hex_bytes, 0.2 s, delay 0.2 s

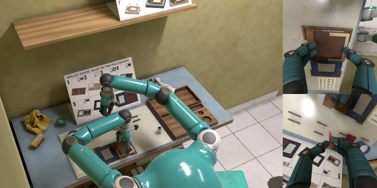R -128 1371 1310, 0 100 0, -59 0 -81, 2, tips 0 -10 145, 12 8 145, -12 10 146. L -35 1485 1174, 0 100 1, 46 1 -89, 69, tips 0 44 146, 12 -42 147, -12 -42 147. Base. Camera 1524, 3 68 73, 100 -4 0

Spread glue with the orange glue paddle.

800800800800800800FFF80080080080080080080080080080680681F800800800923800800800800800800800800800800800800
